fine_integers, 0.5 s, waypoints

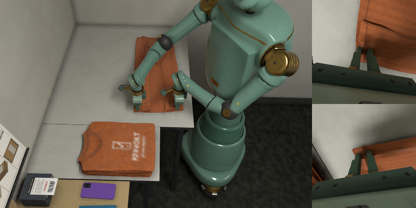R 507 -171 17, 0 0 -100, -41 -91 0, 16. L 311 -78 17, 0 0 -100, -41 -91 0, 16. Base. Camera 927 794 1255, -32 -57 -76, -88 47 2
50694,-17141,1692,-30674,6636,-69,1625,31089,-7840,1678,-30682,6596,-69,1584,0,0,0

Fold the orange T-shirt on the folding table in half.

50432,-17667,1369,-30708,6642,-49,956,30838,-8287,1338,-30724,6598,-52,920,-3,-28,-3
